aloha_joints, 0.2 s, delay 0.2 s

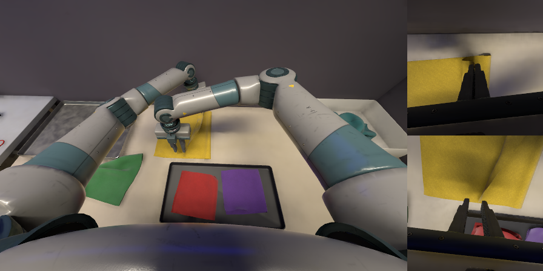R joints 80 -1 -101 99 -101 83 -77, 455 124 66, 0 -4 -100, -1 -100 4, 28. L joints 64 13 -65 63 71 -81 50, 731 28 42, 1 -28 -96, 13 -95 28, 2. Torso joints 748. Base. Camera 129 3 661, 56 2 -83, 3 -100 0
[1.119, 0.234, -1.139, 1.099, 1.235, -1.422, 0.870, 0.02, 1.400, -0.022, -1.760, 1.734, -1.765, 1.455, -1.341, 0.22, 0.748, 0.000, 0.000, 0.000]

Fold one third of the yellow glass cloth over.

[1.116, 0.319, -1.098, 1.126, 1.290, -1.426, 0.702, 0.01, 1.400, -0.022, -1.760, 1.734, -1.765, 1.455, -1.341, 0.22, 0.748, 0.000, 0.000, 0.000]
